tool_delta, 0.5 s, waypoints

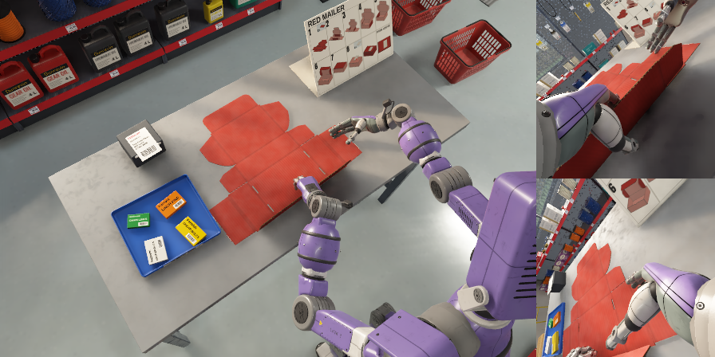R 325 1157 733, -80 26 -55, -31 60 73, 96, tips 15 -13 123, 21 106 124, 4 106 125, -12 107 121. L 204 1205 522, -3 100 9, 29 9 -95, 52, tips 15 -13 125, 21 -80 126, 4 -80 125, -12 -81 121. Base. Camera 1235, 5 90 43, 100 -6 0

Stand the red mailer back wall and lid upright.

R501500500t500500500i500500500m500500500r500500500 L499491501501501503501t500499499i500500500m500501500r500501500 B491488513
